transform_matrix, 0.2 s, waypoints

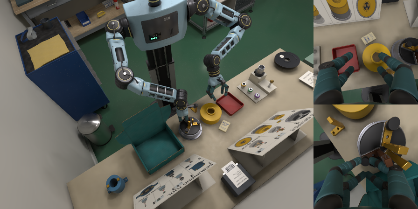R 464 -13 99, 0 1 -100, 99 -17 0, 13, tips 19 -15 130, 19 14 130, -19 5 128, -19 -5 128. L 435 225 171, 49 5 -87, 12 -99 1, 56, tips 19 36 131, 19 -36 131, -19 -36 131, -19 36 131. Base. Camera 997 -176 1138, -55 3 -84, 27 95 -15
right matrix: 0.166 0.986 -0.003 0.464 0.986 -0.166 0.011 -0.013 0.010 -0.005 -1.000 0.099; gripper: 0.013; thumb: 0.019 -0.015 0.130; index: 0.019 0.014 0.130; middle: -0.019 0.005 0.128; ring: -0.019 -0.005 0.128
left matrix: 0.863 0.121 0.490 0.435 0.109 -0.993 0.054 0.225 0.493 0.007 -0.870 0.171; gripper: 0.056; thumb: 0.019 0.036 0.131; index: 0.019 -0.036 0.131; middle: -0.019 -0.036 0.131; ring: -0.019 0.036 0.131
base: 0.000 0.000 0.000

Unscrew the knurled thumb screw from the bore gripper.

right matrix: 0.173 0.985 -0.003 0.465 0.985 -0.173 0.007 -0.017 0.007 -0.004 -1.000 0.100; gripper: 0.000; thumb: 0.019 -0.004 0.126; index: 0.019 -0.003 0.123; middle: -0.019 -0.009 0.121; ring: -0.019 0.009 0.121
left matrix: 0.863 0.121 0.490 0.435 0.108 -0.993 0.055 0.224 0.493 0.005 -0.870 0.171
